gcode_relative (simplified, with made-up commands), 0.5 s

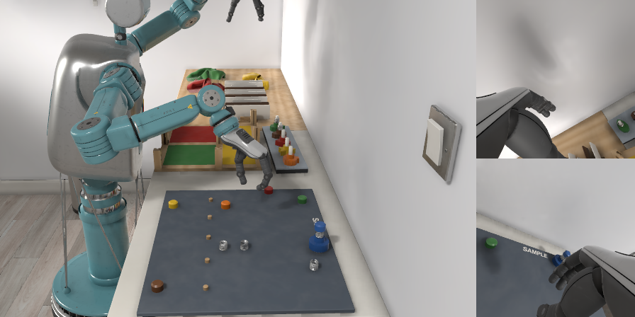R 397 -608 121, 2 -2 -100, 69 -72 3, 36, tips 15 22 124, 22 73 126, 4 72 125. L 562 81 413, 0 0 -100, -100 0 0, 96, tips 15 12 123, 21 -106 124, 4 -106 125. Base. Camera 103 -1614 652, 23 88 -41, 97 -25 0

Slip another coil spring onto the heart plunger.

T1 G91 G1 X-34.1 Y-69.2 Z-9.5 A0.3 B0.1 C-4.9 S35.3
